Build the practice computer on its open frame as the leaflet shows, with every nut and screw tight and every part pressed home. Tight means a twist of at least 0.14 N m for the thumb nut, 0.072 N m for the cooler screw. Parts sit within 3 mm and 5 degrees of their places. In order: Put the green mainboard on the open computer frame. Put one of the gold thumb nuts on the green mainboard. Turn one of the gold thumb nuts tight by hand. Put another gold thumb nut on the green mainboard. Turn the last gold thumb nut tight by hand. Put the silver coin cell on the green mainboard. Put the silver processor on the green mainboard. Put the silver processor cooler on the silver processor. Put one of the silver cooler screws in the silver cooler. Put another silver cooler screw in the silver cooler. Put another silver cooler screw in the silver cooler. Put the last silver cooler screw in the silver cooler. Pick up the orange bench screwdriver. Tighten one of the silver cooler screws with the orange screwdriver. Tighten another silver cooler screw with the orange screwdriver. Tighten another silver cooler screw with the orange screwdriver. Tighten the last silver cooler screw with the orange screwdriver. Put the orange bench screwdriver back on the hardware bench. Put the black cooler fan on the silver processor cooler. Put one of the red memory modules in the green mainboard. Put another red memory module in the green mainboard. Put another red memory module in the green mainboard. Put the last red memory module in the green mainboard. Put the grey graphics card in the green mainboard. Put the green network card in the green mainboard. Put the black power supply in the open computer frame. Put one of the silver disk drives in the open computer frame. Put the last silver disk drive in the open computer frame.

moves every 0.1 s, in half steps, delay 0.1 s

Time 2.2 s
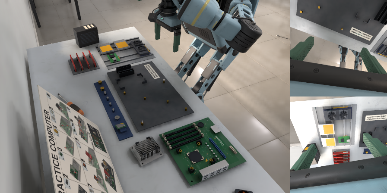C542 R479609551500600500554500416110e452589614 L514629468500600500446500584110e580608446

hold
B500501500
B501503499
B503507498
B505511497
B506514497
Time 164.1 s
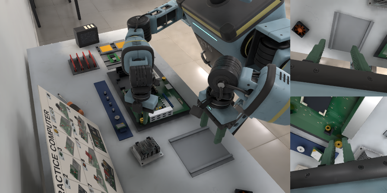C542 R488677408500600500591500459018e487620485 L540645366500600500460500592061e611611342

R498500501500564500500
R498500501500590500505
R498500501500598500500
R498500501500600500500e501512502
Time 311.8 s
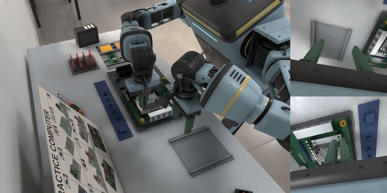C542 R490668417500600500408500461008e481619493 L521650380500600500460500592067e586615342

R499518503
hold
R500502500
hold
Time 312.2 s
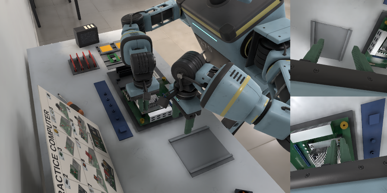C542 R490671417500600500408500461008e480621494 L521650380500600500460500592067e586615342

hold
R499502498
R501506497498498501500
R501508497
R499506498
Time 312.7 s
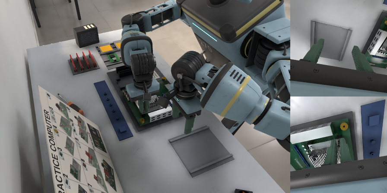C542 R490672417500600500408500460008e481621493 L521650379500600500460500592067e586615342

hold
hold
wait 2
R503500501
R503502501
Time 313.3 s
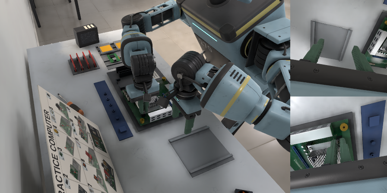C542 R490672417500600500408500460008e481621493 L521650379500600500460500592067e586615342

R500502500503502501500
R498502501
R500502500500500500500
R500504500
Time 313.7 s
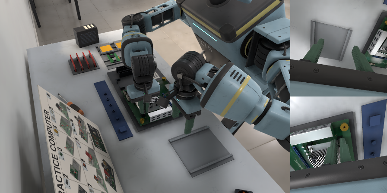C542 R490673417500600501408500461008e481621493 L521650379500600500460500592067e586615342

hold
hold
R500502500
hold
R501502502
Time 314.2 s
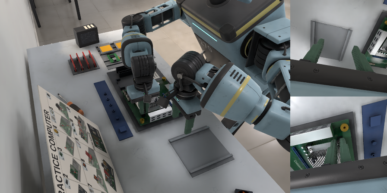C542 R490673417500600500408500460008e481622493 L521650379500600500460500592067e586615342

R501502502
R500504500
hold
R500504500
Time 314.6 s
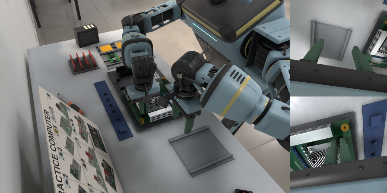C542 R490674417500600500408500461008e481622493 L521650380500600500460500592067e586615342

R500504500
R500504500
hold
R500504500
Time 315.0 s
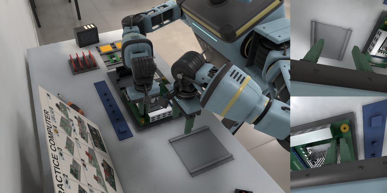C542 R490675417500600500408500460008e481622493 L521650380500600500460500592067e586615342

hold
R500500500
hold
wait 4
R500500500500500500506
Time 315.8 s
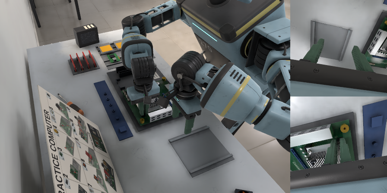C542 R490675417500600500408500460008e481623493 L521650379500600500460500592067e586615342

R501500502
hold
hold
hold
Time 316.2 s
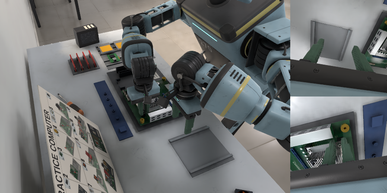C542 R491675417500600500408500461014e481623493 L521650379500600500460500592067e586615342

hold
R499494498
R499486498
R500476500
R500466500
R497456499
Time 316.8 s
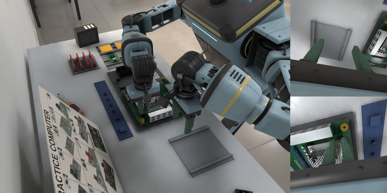C542 R490671417500600500408500460014e481620493 L521650379500600500460500592067e586615342

R492454502500498500504
R477460509500496500500
R463470516500494500508
R446482523500492500500
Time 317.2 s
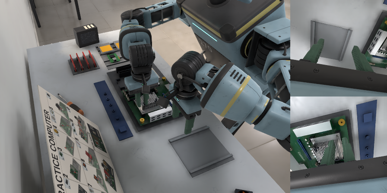C542 R487662418500600500409500458023e479615495 L521650379500600500460500592067e586615342

R437490527500492500505
R432494527500492500500
R433494524500490500505
R434494526500490500500
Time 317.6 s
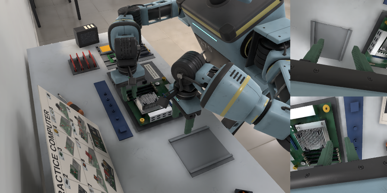C542 R473660424500600500412500453033e476614501 L521650380500600500460500592067e586615342

R434494526500490500505
R432496527500490500500
R433496524500490500505
R434496526500490500500
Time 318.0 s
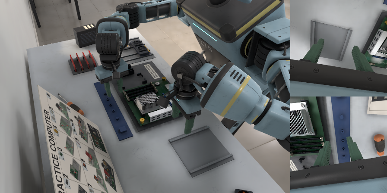C542 R459658430500600500416500446043e474613505 L521650380500600500460500592067e586615342

R437496527500492500504
R439494527501492502500
R446494523501492502500
R458496519500494500500
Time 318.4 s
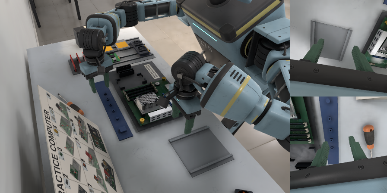C542 R445657436500600500420500440047e473611507 L521650380500600500460500592067e586615342

R466496513500496500503
R477496509500496500500
R487498506
R492500502
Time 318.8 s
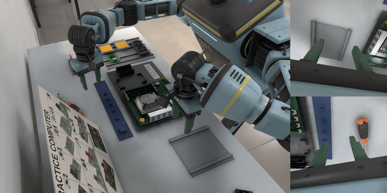C542 R439656439500600500422501437050e473611507 L521650379500600500460500592067e586615342

hold
R500500500
hold
B501500500
B510500500
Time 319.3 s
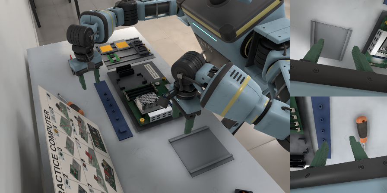C542 R438656439500600500422500438050e473611507 L521650379500600500460500592067e586615342

B525500500
R493504497500500500500 B538500500
R491508496 B543500499
B537500499
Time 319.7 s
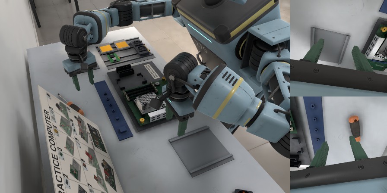C542 R427656434500600500422500438050e460611501 L510650375500600500460500592067e572615336

B522500500
hold
hold
hold
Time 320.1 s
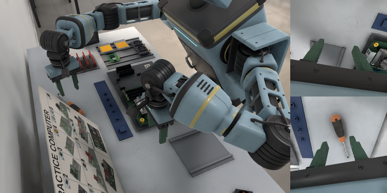C542 R419657431500600500422500438050e455611499 L502650371500600500460500592067e567615334

hold
hold
hold
hold
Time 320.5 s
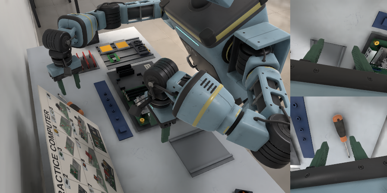C542 R420657431500600500422500438050e455611499 L502650372500600500460500592067e567615334

R498504501
R497510502
R495518503499498498500
R493524504499498498503
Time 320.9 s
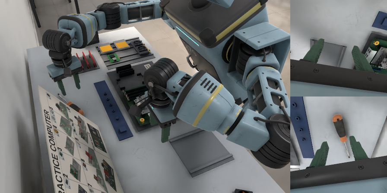C542 R419658432500600500422500437050e455612500 L502650372500600500460500592067e567615334

R490532506497496499500
R486538508496496498495
R485544509496496498500
R484546508496496498500
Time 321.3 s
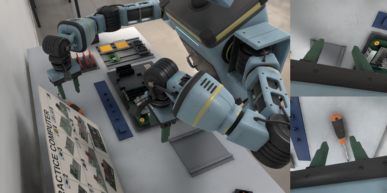C542 R417665433502600498424500435048e454616501 L502650372500600500460500592067e567615334

R486548508
R490548506499498498500
R493546504499498498500
R497542499498498501496
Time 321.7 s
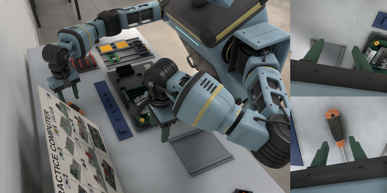C542 R414676435503600497425500434048e454621501 L502650372500600500460500592067e567615334

R498534501
R498526501500500500500
R498520501
R502514499
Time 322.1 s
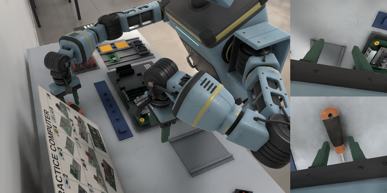C542 R414683435503600496426500433044e455625501 L502650372500600500460500592067e567615334

R500506500
hold
R500500500
hold
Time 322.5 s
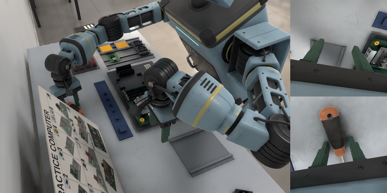C542 R414684435503600496426500433044e455625501 L502650372500600500460500592067e567615334

R500500500500500500460
R500500500500500500460
R500500500500500500466
hold
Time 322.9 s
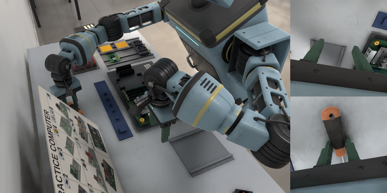C542 R414684435503600496426500433030e455625501 L502650372500600500460500592067e567615334

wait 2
R500492500 L498498504
R500484500 L494496509503500501500
R498472501 L491492517507500503500
R498462501 L488492523508500505503
R501452502 L485490530510500505500
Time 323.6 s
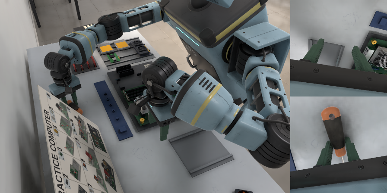C542 R413680435503600496426500433030e454622501 L501649374498600503460496592067e566615334

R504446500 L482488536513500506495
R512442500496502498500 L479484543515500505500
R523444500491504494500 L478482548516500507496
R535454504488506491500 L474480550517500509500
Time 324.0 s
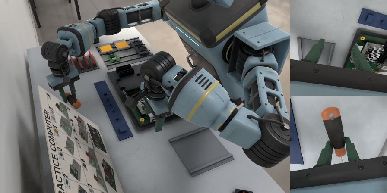C542 R416668435504600494425499434030e452617505 L497646383494599513460486591063e561615335

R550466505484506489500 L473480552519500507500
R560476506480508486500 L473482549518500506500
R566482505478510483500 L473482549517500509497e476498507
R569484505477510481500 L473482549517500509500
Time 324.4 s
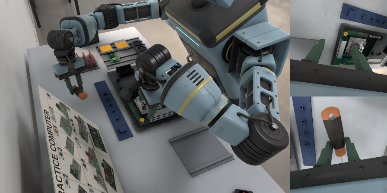C542 R427661436511597480421497439030e449620519 L491642394489596526461472588061e555615337

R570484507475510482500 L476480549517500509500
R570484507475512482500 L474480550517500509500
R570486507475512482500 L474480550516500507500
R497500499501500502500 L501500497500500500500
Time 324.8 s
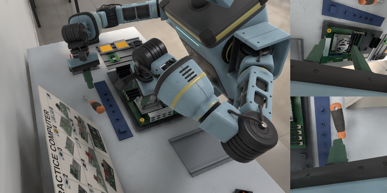C542 R444657437521589459415496447000e449626533 L485637407483591539464458583060e549616339

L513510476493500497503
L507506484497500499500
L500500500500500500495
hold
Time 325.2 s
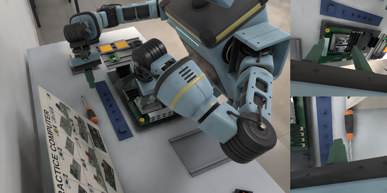C542 R440658437519592464416496445000e449624529 L487638403484592536463460584063e551616338

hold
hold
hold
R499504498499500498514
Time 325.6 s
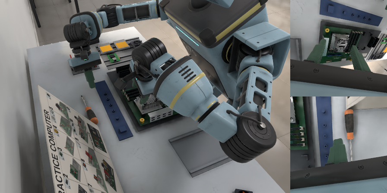C542 R440658437519592464416496445000e449624529 L487638403484592536463460584058e551616338

R497508495499502498511
R494514490499504498500
R492518484498504497511
R491524477498506497500
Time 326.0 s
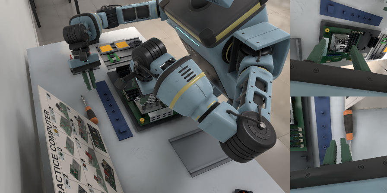C542 R439660435519591463415497447011e449626527 L487638403484592536463460584058e551616338

R489528474497508495522
R487532475497508495500
R486534473497508495509
R489536474496506498500
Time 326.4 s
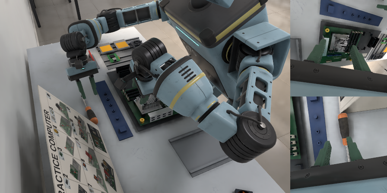C542 R436666430521589460412499452044e450630523 L487638403484592536463460584058e551616338

R493538474496506498500
R500538477
R505540478499502498500
R506538480
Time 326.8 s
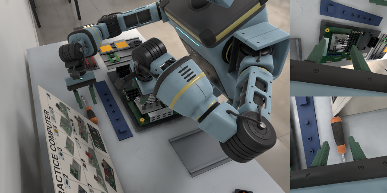C542 R435675424521588458411500455046e452634518 L487638403484592536463460584058e551616338

R506536480
R507532484
R506524487
R505516492
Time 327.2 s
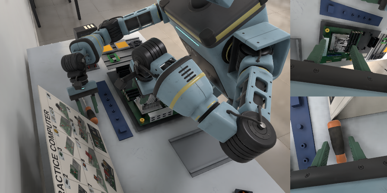C542 R437682420522588458411500455046e453637515 L487638403484592536463460584058e551616338

R502512496
hold
hold
R500500500
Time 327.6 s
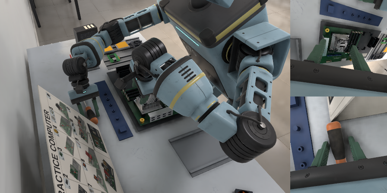C542 R437684419521588458411500455046e453638514 L487638403484592536463460584058e551616338

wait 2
R503500501
R505498501
hold
R500500500
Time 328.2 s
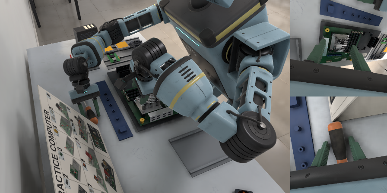C542 R438684420521588458411500455046e453638515 L487638403484592536463460584058e551616338

hold
hold
R500500500500500500460
R500500500500502500460
R500500500500502500463
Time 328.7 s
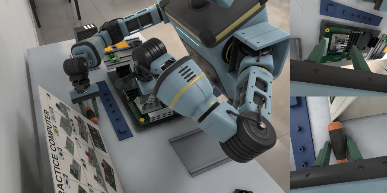C542 R438684419521588458410500455030e453638515 L487638403484592536463460584058e551616338

R500500500500500500500
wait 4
R500498500
R500496500
R499490503
R498488504
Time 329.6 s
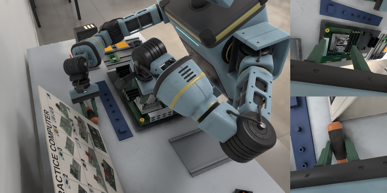C542 R438683420521588458410500455029e453637515 L487638403484592536463460584058e551616338

R498486504
R499482503
R499480503
R499482505
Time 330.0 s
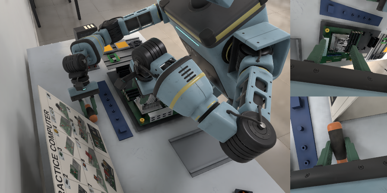C542 R437680420521588458410500456029e452636516 L487638403484592536463460584058e551616338

R498484504
R499488503
R501492502
hold
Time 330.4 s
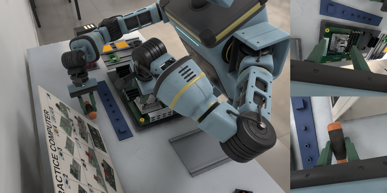C542 R437677421521588458410500455029e452635517 L487638403484592536463460584058e551616338

R500498500
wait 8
R501496502
R502492503 L499500503
R502486503 L499500505501500502500
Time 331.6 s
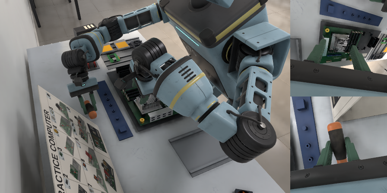C542 R437676421521588458410500455029e452634517 L487638403484592536463460584058e551616338

R503484505 L499498505504500502500
R507480508 L499498505505500501500
R510476508 L495498508505500501500
R511468510 L494496509507500503500
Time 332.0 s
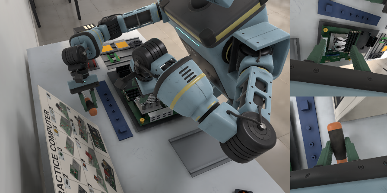C542 R439672423521588458410500456029e451633519 L486638405483591539464458583058e551617338

R512464512 L495496510507500503500
R514462512 L496496512507500503500
R516462511497500499500 L494496513508500505500
R517464509495500496500 L494496513509500504500
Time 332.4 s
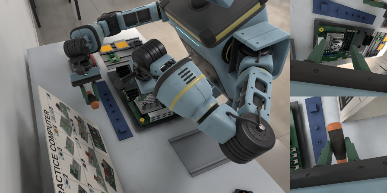C542 R441665425521588457410500456029e450630522 L485637407481588543465453581058e551618339

R520470509492500495500 L494496513509500504500
R523476507491500496500 L493496511509500504500
R526478508490500495500 L493496511509500504503
R526480508487500494500 L494496513509500504500
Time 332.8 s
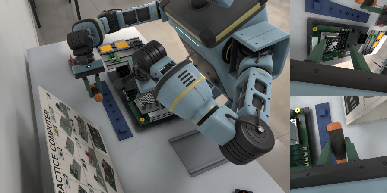C542 R446658427523584452410499456029e450630527 L484636410478584549466446577058e552620339

R528484509486502492500 L494494513508500505500
R529486506485502490500 L494494513508500505500
R529486506483500491500 L493496511509500504503
R531486505483500491500 L493496511509500504495
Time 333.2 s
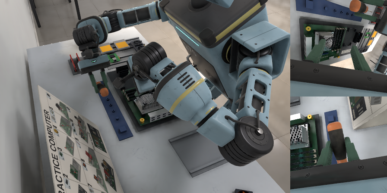C542 R452655428527577442410500457029e450634534 L482635413476580555468440573061e551621339

R531486505483502491500 L494496513509500504500
R530486503483502491500 L495496515508502505500
R528486504484500493500 L494496513507502503500
R529484506484500493500 L494494513508500502500
